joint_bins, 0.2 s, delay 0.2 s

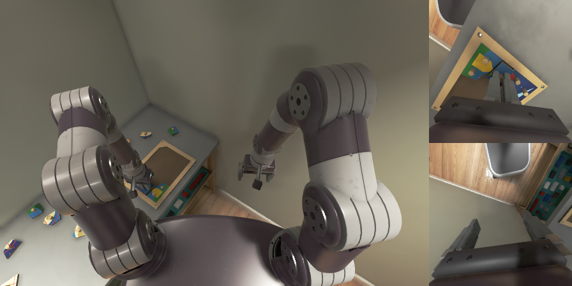R joints -14 16 28 123 0 13 14, 327 -123 922, 0 0 -100, 0 100 0, 94. L joints 26 30 47 101 -17 1 -11, 315 314 803, -1 1 -100, 3 100 1, 11. Torso joints 737. Base. Camera 13 5 1601, 56 3 -83, 6 -100 0

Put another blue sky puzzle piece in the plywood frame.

128 128 128 128 128 128 128 255 128 130 128 126 128 128 128 0 128 128 128 128
